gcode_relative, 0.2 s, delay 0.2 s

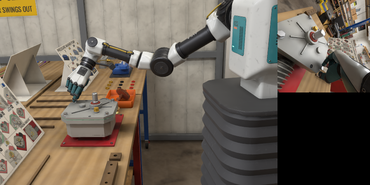R 617 -383 1020, 39 -11 -91, 28 96 0, 11, tips 15 28 124, 15 65 125, 6 43 74, -10 40 66, -21 39 60. Base. Camera 444 833 1442, -8 -94 -32, -99 10 -4

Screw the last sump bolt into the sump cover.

G91 G1 X0.0 Y0.0 Z0.0 A0.2 B0.0 C-0.8 S0.1
M100 (thumb) 0.1 3.0 0.0
M100 (index) -0.4 -1.5 0.2
